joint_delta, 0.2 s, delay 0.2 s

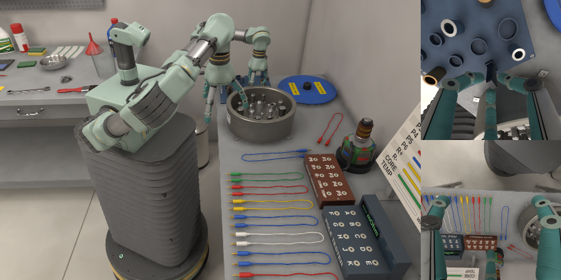R joints 126 13 -79 88 -105 137 123, 383 -8 1162, 0 0 -100, 0 100 0, 142, tips 0 -82 147, 71 41 147, -71 41 147. L joints 35 102 -30 103 -111 114 -3, 308 552 928, -1 -11 -99, 89 46 -6, 28, tips 0 22 147, 19 -11 146, -19 -11 147. Torso joints 256. Base. Camera 754 -776 1707, -37 69 -63, 89 45 -2

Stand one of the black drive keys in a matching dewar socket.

L504500487502504486506501t500500500i500500500m499500500 B500500500
